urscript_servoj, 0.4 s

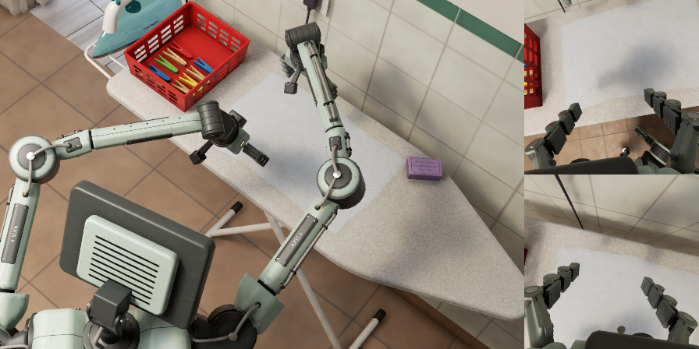R joints 120 44 -117 57 97 -87 54, 699 -458 965, 21 -21 -96, -71 -70 0, 110. L joints 115 -10 -93 72 -82 68 -140, 536 -283 964, 34 -34 -88, -71 -71 0, 111. Torso joints 265. Camera -446 -124 2397, 53 -11 -84, -10 -99 7
servoj([2.0946, 0.7608, -2.0402, 0.9898, 1.6876, -1.5222, 0.9444]) # right
rq_move(14) # right
servoj([2.0043, -0.1781, -1.6189, 1.2585, -1.4387, 1.1954, -2.4435]) # left
rq_move(11) # left
set_torso([0.265])

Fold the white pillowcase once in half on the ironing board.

servoj([2.1066, 0.8443, -2.0196, 0.9696, 1.7194, -1.6069, 0.8527]) # right
servoj([2.0308, -0.2579, -1.6119, 1.2749, -1.4628, 1.1794, -2.3375]) # left
rq_move(13) # left
